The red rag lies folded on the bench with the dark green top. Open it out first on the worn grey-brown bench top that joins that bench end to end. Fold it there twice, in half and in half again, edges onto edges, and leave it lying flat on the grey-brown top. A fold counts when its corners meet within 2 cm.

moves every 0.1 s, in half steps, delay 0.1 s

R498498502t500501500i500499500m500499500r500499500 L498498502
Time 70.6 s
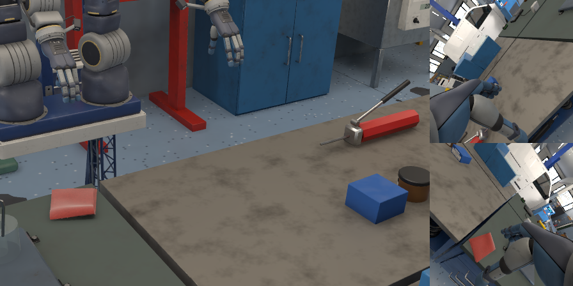C528 R421648596500600500555500417081t513490603i518589604m503590605r489590602e360569675 L512640643500600500445500584081t513510603i518411604m503411605r489410602e431568699

R503518488500508500500t500504501i500495501m500495500r500495500
R513548467500520500500t500505501i500494501m500494500r500494500
R516562459500524500500t500508501i500493501m500495500
R513558463500522500500i500495500m500495500r500495500
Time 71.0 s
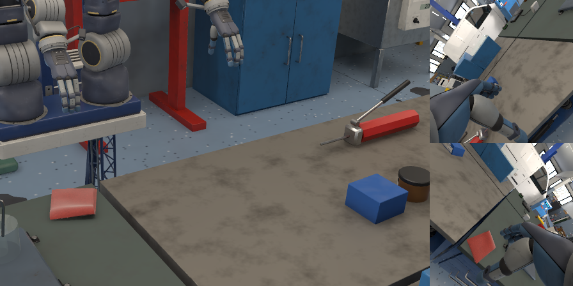C528 R424657590500600500545501411075t513495604i518582605m503584605r489584602e369568668 L512640643500600500445500584081t513510603i518411604m503411605r489410602e431568699

R513550469498518500500m500495500r500495500
R513546471500516500500t500507501i500497500m500497500r500493500
R510544473500516498500t500504500i500495500m500495500
R510544475498516498500m500495500r500496500
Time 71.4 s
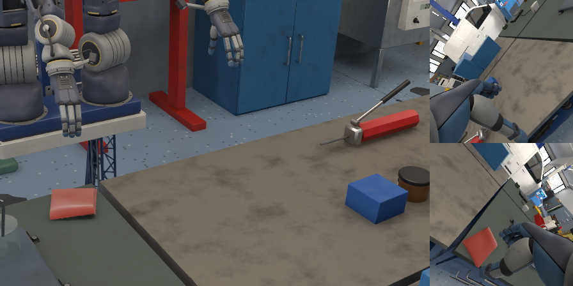C528 R427668583499600501533501406063t513503605i518577605m503579605r490577602e377568655 L512640643500600500445500584081t513510603i518411604m503411605r489410602e431568699

R512546473498514500500t500501499i500496500m500495500r500495500
R515558467500516500500t500502500i500495500m500495500r500495500
R516572461500520498500t500504500i500495500m500495500r500495500e535530401
R518580461498518500500t500504500i500495500m500495500r500496500e536540395
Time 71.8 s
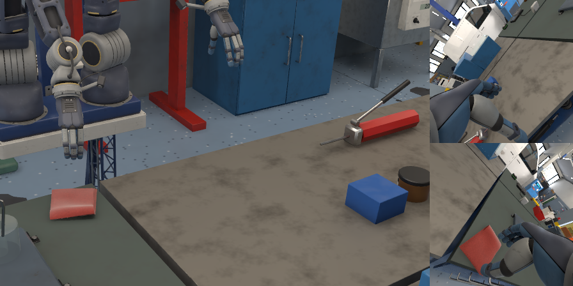C528 R430681576500600501522501402054t513505605i518571605m503572605r490572602e383572637 L512640643500600500445500584081t513510603i518411604m503411605r489410602e431568699

R517576465498514500500t500504500m500495500r500497500e535544403
R512562477t500504500i500498500r500498500e529538426
R507544485498504498500t500502500i500498500m500499500
R503522494t500510499i500493499m500497499
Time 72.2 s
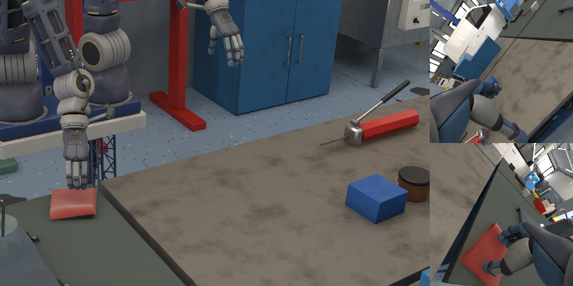C528 R433695570500600500515500401046t513509605i517568605m503568605r490569602e389580620 L512640643500600500445500584081t513510603i518411604m503411605r489410602e431567700

Rt500500499i500499500m500499500
Rt499500500i500502500
Rt500497500m500501500
R500498502m500501500
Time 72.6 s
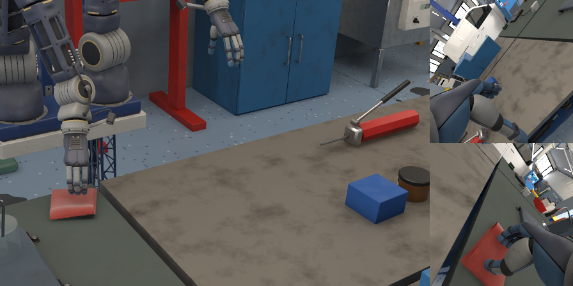C528 R433696570500600500515500401044t513511604i518567605m504567605r490569602e390581619 L512640643500600500445500584081t513510603i518411604m503411605r489410602e431567700

hold
hold
R498496502
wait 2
R498502502
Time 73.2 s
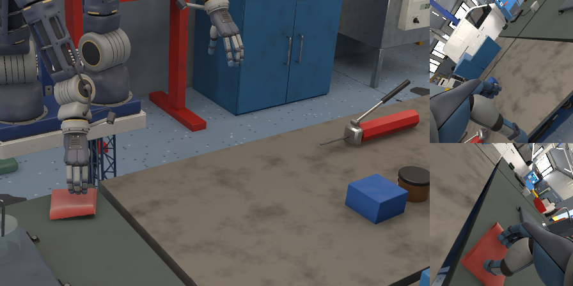C528 R433696570500600500515500401044t513511604i518568605m503568605r490569602e390581619 L512640643500600500445500584081t513510603i518411604m503411605r489410602e431567700

R498522502
R498542502
R498538502
R498522502
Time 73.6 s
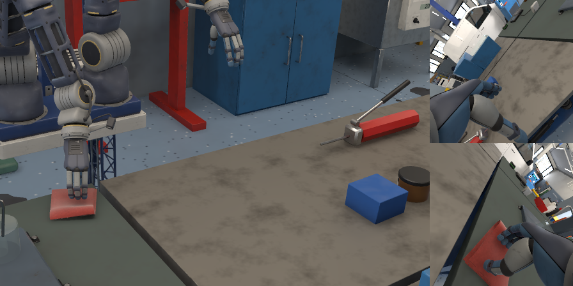C528 R433702570500600500515500401044t513511604i518568605m503568605r490569602e391585613 L512640643500600500445500584081t513510603i518411604m503411605r489410602e431568700

R498512502
R498516504
hold
Rt500502501
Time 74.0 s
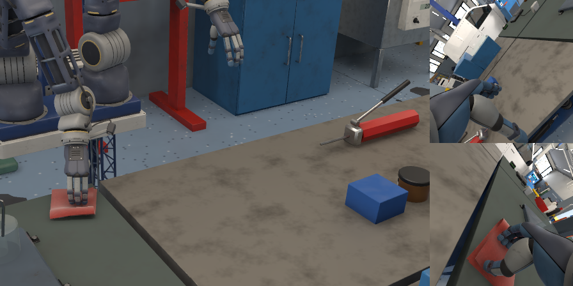C528 R433703570501600499515499401045t512510604i517567605m503567605r490569602e391585612 L512640643500600500445500584081t513510603i518411604m503411605r489410602e431567699

Rm500501501
hold
Ri501501501
R498512504
R498508504t501505500i501498500m500498500r500496500
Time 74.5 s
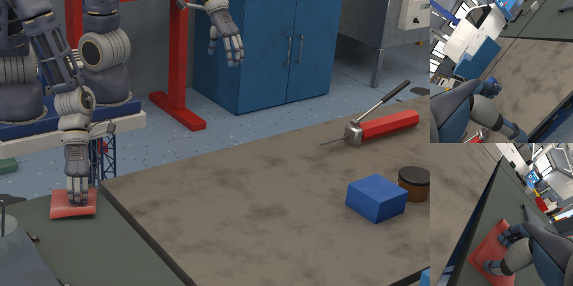C528 R433703570501600500514499401044t512510605i517567605m503567605r490569602e391585613 L512640643500600500445500584081t513510603i518411604m503411605r489410602e431567699

R498508504t501507500i500496500r500493500
Rt501514498i500492499m500496499
Rt502520496i500489498m500494499r500496500
Rt502518496i500489498m500494499r500496500
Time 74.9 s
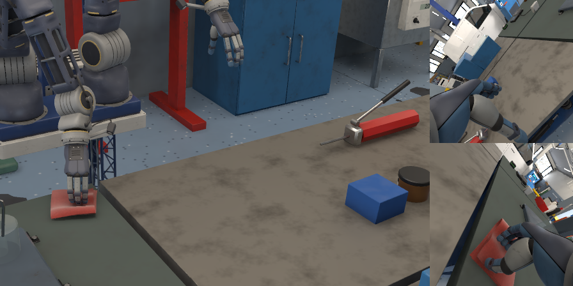C528 R433703570501600500515499401031t513519604i518562605m503563604r490562602e391585613 L512640643500600500445500584081t513510603i518411604m503411605r489410602e431568699

R498506504498500502500t501515497i500490499m500494500r500496500
R498506504t501509498i500491499m500495500r500495500
R498506504500500500500t500507499i500492499m500495500r500495500
Rt500506499i500492499m500495500r500495500
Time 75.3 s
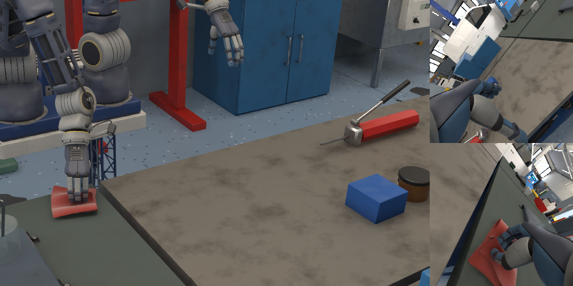C528 R433703570500600498514498401009t514533601i518554604m504556604r490556602e391586612 L512640643500600500445500584081t513510603i518411604m503411605r489410602e431568699

R497504506500500500500t500505499r500495500
Rt500505499i499494499m500496500r500496500
R498504504500500500500t501505499i499494499m500496500r500496500
R498504504500500500500t501505498i500494499r500496500
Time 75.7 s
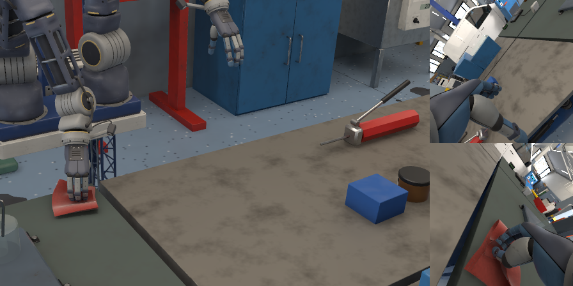C528 R433703570501600497515497401001t514537601i517549603m504551604r490551602e391586612 L512640643500600500445500584081t513510603i518411604m503411605r489410602e431567700

R498504504500500500500t501506498i500494499m500497500
R498506504500500500500i500493498m500497499r500497500
R498506504500500500500t501507497m500497499
Rm500497499r500498500
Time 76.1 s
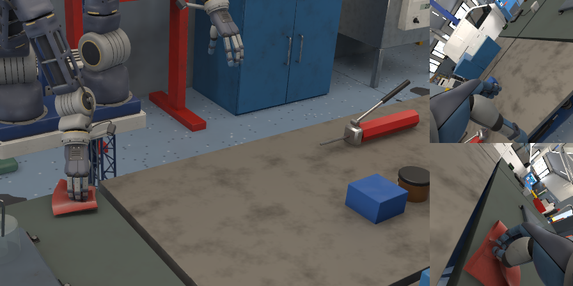C528 R433703570501600496514496401000t514537601i518548604m504549604r490548602e391586612 L512640643500600500445500584081t513510603i518411604m503411605r489410602e431567699

hold
Rr500499500
R498502504
R498486504t501508497i499493498r500499500
R500466504 L498500502t500499500r500502500
R506436505500502500500m500498500r500499500 L495508493494494503500t500495501i500503501m500502500
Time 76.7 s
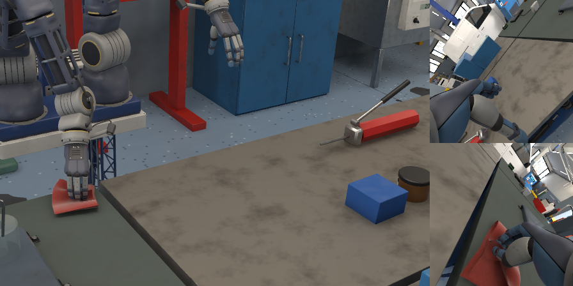C528 R433701570501600497514497401000t514537601i517548604m503547603r490546602e390584615 L512640643500600500445500584081t513510603i518411604m503411605r489410602e431568700

R514412505502504500500t501508497i500492498m500497500r500499500 L491520483487488509500t500498501m500503500r500503500
R520402504502506500500 L488526479485486513500
R522402504500506498500t501509497r500499500 L488528479485486513500t500499500i500503500m500503500r500503500
R526402504500506498500t501510496i500491497m500497499r500498500 L488530479485484513500t500493501i500502500m500501500
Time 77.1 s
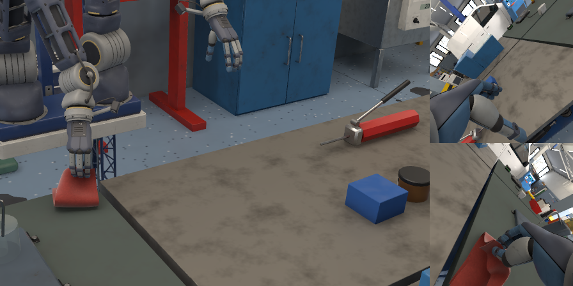C528 R436683571501600497511497401000t514536602i517547605m503546604r490545602e387575631 L510645639493599491438503578081t513508604i518414605m503413605r490413602e433568698

R528404505498506498500t501511496 L488530477485482513500t500496500i500503500m500504500r500504500
R530406503498506496500 L486532473483482514500t500494501i500503501m500502500
R534408501496508496500m500497499r500499500 L485534470481482514500t500488501i500508501m500505500r500504500
R542412502492508495500t501511495i499490496r500499500 L483536470481482514500t500497500i500502500m500501500
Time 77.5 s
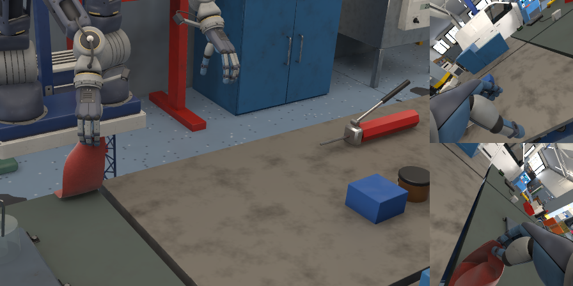C528 R443663571503600496507496400000t514537602i518547605m503545604r490543602e384571641 L508652633485596478428505569071t513501605i518418606m503416605r490417602e436568695

R548416500491508493500 L483538470478480516500t500490500i500505500m500503500r500504500
R558422499491508493500 L483540468478478518500t500503499i500498499
R566430500491508493500t501512495m501497499 L483540468478478518500t500492500i500504500m500505500r500505500
R576442499489506491500 L483540468478480516500t500503499i500502499m500505500
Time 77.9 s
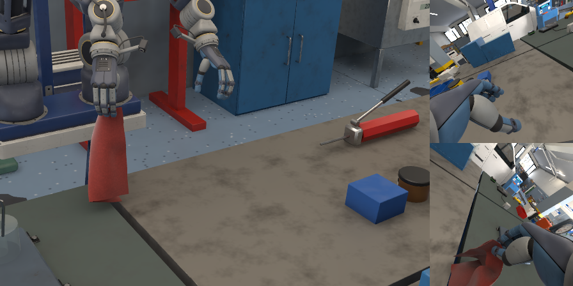C528 R455645570507599489500489401000t514537602i518547605m503545604r490542602e386571642 L504660625478589461418505556061t513495605i518422606m503420605r490422602e441569691

R582452499489504491500r500499500 L483536468478480516500t500501500i500504500m500505500r500504500
R578466501491502493500 L486532473481480514500t500499500i500501500m500501500
R570476502492502495500 L488526479485484511500t500490499i500504500m500502500r500502500
R560484501494502495500 L489520485487488509500t500498500i500502500
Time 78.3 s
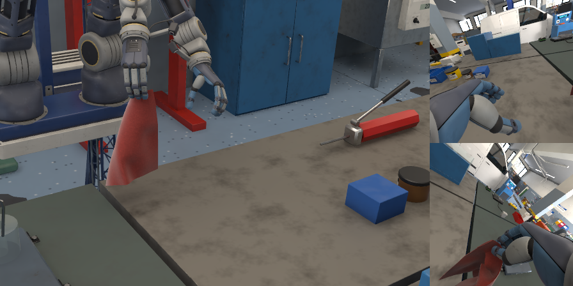C528 R472636570512598482497482402000t514537602i518547605m504545604r490542602e394575636 L501668618475580445410502544055t513493605i518426606m504424605r490426602e447571685

R550488501494500497500e530518475 L491516487491490507500t500491499i500507500m500505500r500501500
R536492501496500498500 L495512491493492505500t500505500i500501500m500503500r500501500
R524496502496500498500 L495508493496496504500i500499500
R512496503 L496502498496498502500
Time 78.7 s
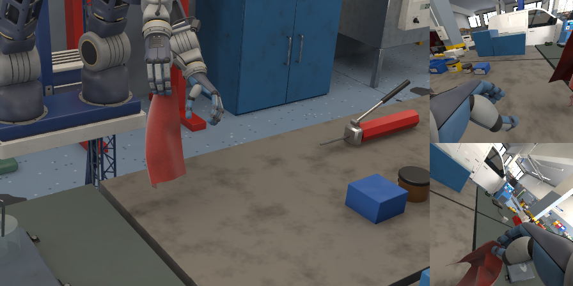C528 R482634570514597479495479402000t514537602i518547605m504545604r490541602e400578633 L499671615475575439407500537047t513489604i517430605m504428605r490427602e449572682

hold
L500498502500500500500
hold
hold
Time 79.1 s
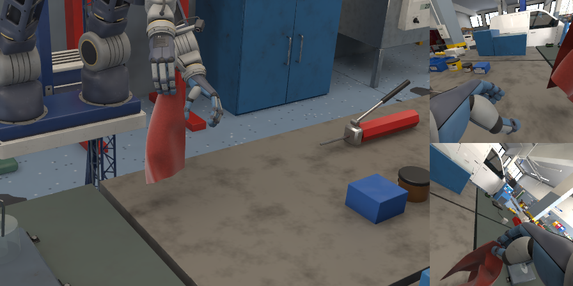C528 R483634570514597478496479402000t514537602i518547605m504545604r490541602e400578633 L499672615475574438407500537052t513493604i518428605m504428605r490427602e449572681

hold
hold
L496496502
hold
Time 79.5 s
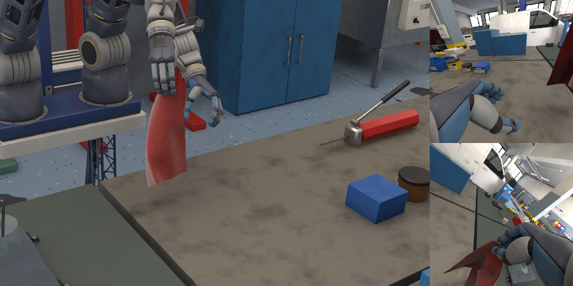C528 R483634570514597478496479402000t514537602i518547605m504545604r490541602e400578633 L499672615475574438407500537052t513493604i518428605m504428605r490427602e449572682

hold
hold
hold
hold
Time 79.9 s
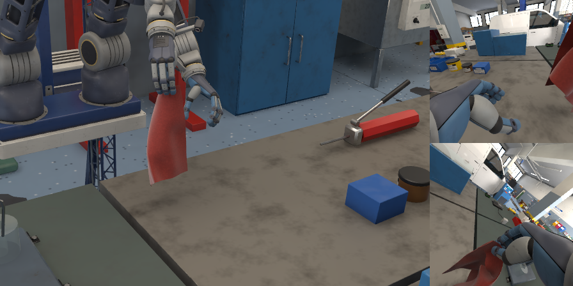C528 R483634570514597478496479402000t514537602i518547605m504545604r490541602e400578633 L499671615475574438407500537052t513493604i518428605m504428605r490427602e449572682

hold
hold
hold
hold
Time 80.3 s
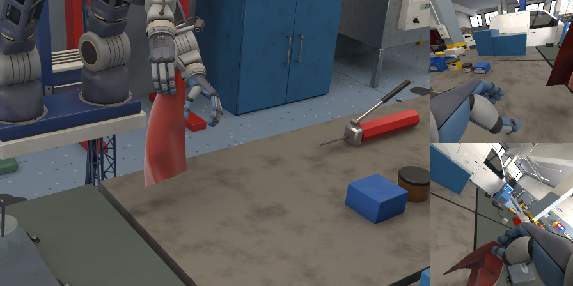C528 R483634570514597478496479402000t514537602i518547605m504545604r490541602e400578633 L499671615475574438407500537052t513493604i518428605m504428605r490427602e449572682

hold
hold
hold
hold
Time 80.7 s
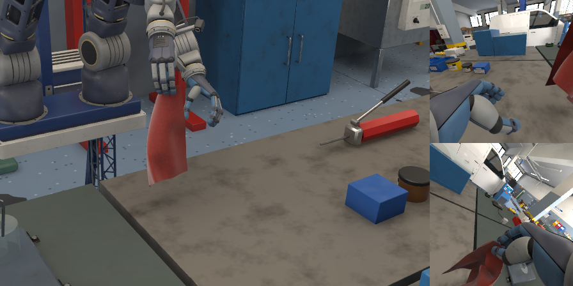C528 R483634570514597478496479402000t514537602i518547605m504545604r490541602e400578633 L499671615475574438407500537052t513493604i518428605m504428605r490427602e449572682

hold
hold
hold
hold
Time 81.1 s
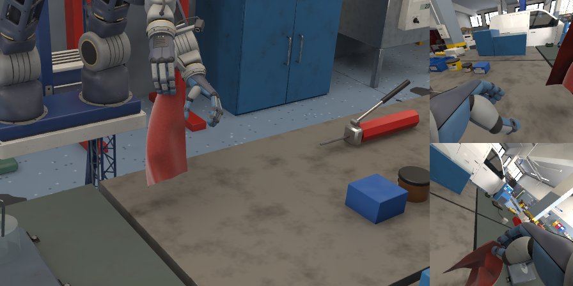C528 R483634570514597478496479402000t514537602i518547605m504545604r490541602e400578633 L499671615475574438407500537052t513493604i518428605m504428605r490427602e449572682

hold
hold
hold
hold
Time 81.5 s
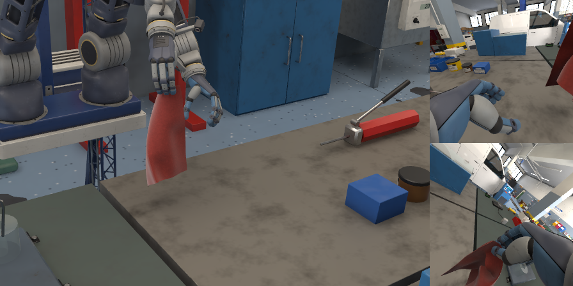C528 R483634570514597478496479402000t514537602i518547605m504545604r490541602e400578633 L499671615475574438407500537052t513493604i518428605m504428605r490427602e449572682

hold
hold
hold
hold
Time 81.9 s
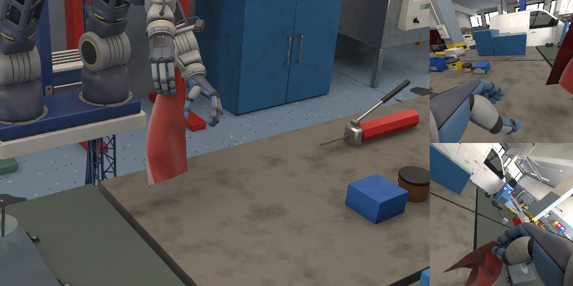C528 R483634570514597478496479402000t514537602i518547605m504545604r490541602e400578633 L499671615475574438407500537052t513493604i518428605m504428605r490427602e449572682

hold
hold
hold
hold
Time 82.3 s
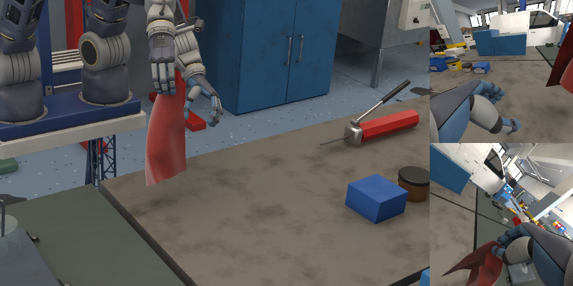C528 R483634570514597478496479402000t514537602i518547605m504545604r490541602e400578633 L499671615475574438407500537052t513493604i518428605m504428605r490427602e449572682

hold
hold
hold
hold
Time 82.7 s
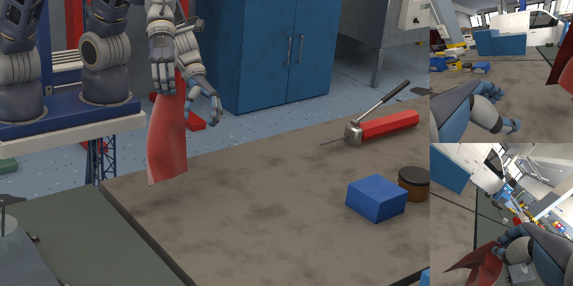C528 R483634570514597478496479402000t514537602i518547605m504545604r490541602e400578633 L499671615475574438407500537052t513493604i518428605m504428605r490427602e449572682

hold
hold
hold
hold
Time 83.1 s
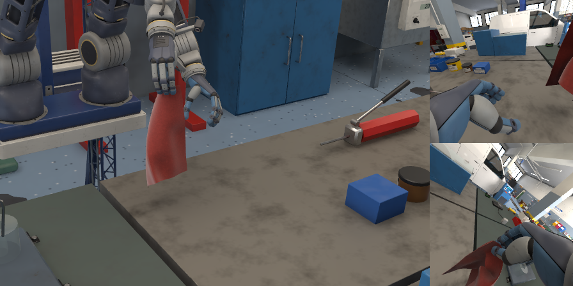C528 R483634570514597478496479402000t514537602i518547605m504545604r490541602e400578633 L499671615475574438407500537052t513493604i518428605m504428605r490427602e449572682

hold
L498498498500502500500
L502500478496512504500
L508502457491524507500
L509504447489530507500
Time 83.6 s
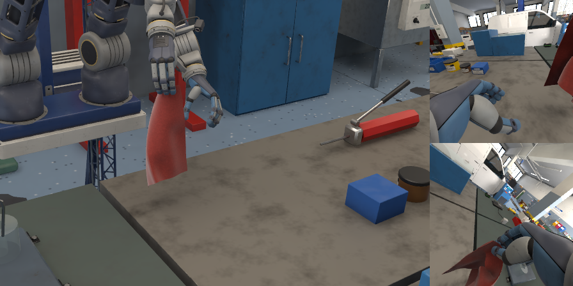C528 R483634570514597478496479402000t514537602i518547605m504545604r490541602e400578633 L499672611470573438410499543052t513493604i518428605m504428605r490427602e454574679

L509502445489532507500
L507502444491532507500
L505504442491532507500
L505504440489530509500
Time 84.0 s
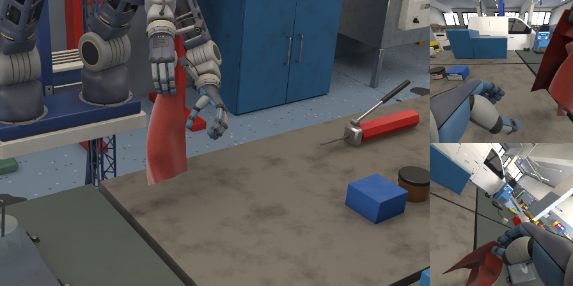C528 R483634570514597478496479402000t514537602i518547605m504545604r490541602e400578633 L501673599452566443422498563052t513493604i518428605m504428605r490427602e465581672

L504506438489530509500
L500506434489530507500
L490508431491528505500t500499500r500502500
L474512433494516503500t500494500i500502500m500502500
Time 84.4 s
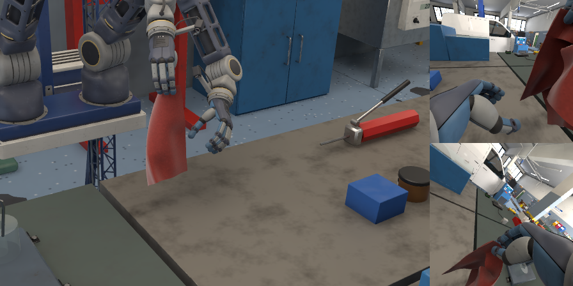C528 R483634570514597478496479402000t514537602i518547605m504545604r490541602e400578633 L501674585436559451439499579052t513493604i518428605m504428605r490427602e475590663

L461514438t500497500i500503500m500503500r500503500
L459514448t500495500m500502500
L466512459500500500500t500499500i500503500m500503500r500503500
L473508469t500495500m500501500
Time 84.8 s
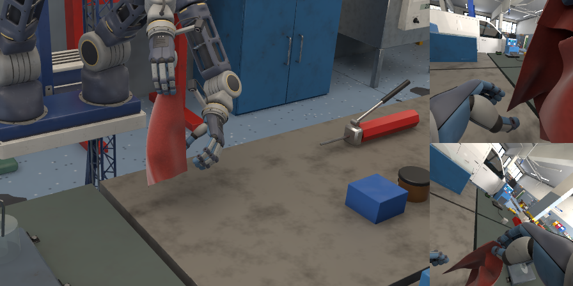C528 R483634570514597478496479402000t514537602i518547605m504545604r490541602e400578633 L493677572433557453443500582045t513489604i517431605m504430605r490430602e474594657

L482504478t500501500i500501500
L489502489m500501500
hold
hold
